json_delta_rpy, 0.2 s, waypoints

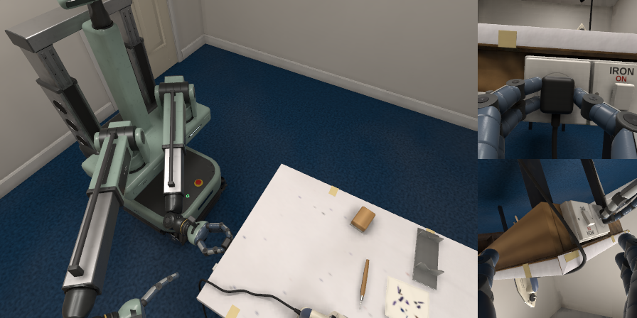R 609 -518 707, 53 73 -43, -70 67 25, 126, tips 0 -75 146, 12 74 147, -12 74 147. L 612 -291 653, 94 1 33, 0 -100 1, 29, tips 0 23 145, 12 -23 146, -12 -23 146. Camera 827 -564 1524, -32 54 -78, 86 51 0

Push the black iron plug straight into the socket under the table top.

{"right": {"position": {"x": 0.1, "y": -0.1, "z": -0.2}}, "left": {"position": {"x": 7.3, "y": 0.3, "z": 0.2}, "rotation": {"roll": -0.1, "pitch": 0.0, "yaw": -0.1}, "grip": 0.12, "thumb": {"thumb_x": 0.0, "thumb_y": -29.4, "thumb_z": -12.5}, "index": {"index_x": 0.0, "index_y": 25.5, "index_z": -10.0}, "middle": {"middle_x": 0.0, "middle_y": 26.5, "middle_z": -10.7}}}
